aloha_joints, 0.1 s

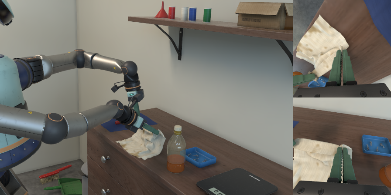R joints 71 -20 -85 53 -144 39 40, 540 293 87, 56 62 -55, 75 -67 1, 2. L joints 96 76 -97 103 -94 78 -150, 449 403 86, 20 0 -98, -4 100 -1, 3. Torso joints 305. Camera 727 -935 581, -17 95 -28, 98 19 3
[1.672, 1.328, -1.697, 1.793, -1.640, 1.359, -2.622, 0.04, 1.246, -0.344, -1.479, 0.923, -2.506, 0.682, 0.694, 0.03, 0.305]

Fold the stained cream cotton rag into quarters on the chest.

[1.702, 1.337, -1.675, 1.834, -1.627, 1.411, -2.594, 0.07, 1.278, -0.311, -1.460, 1.006, -2.477, 0.753, 0.698, 0.03, 0.306]
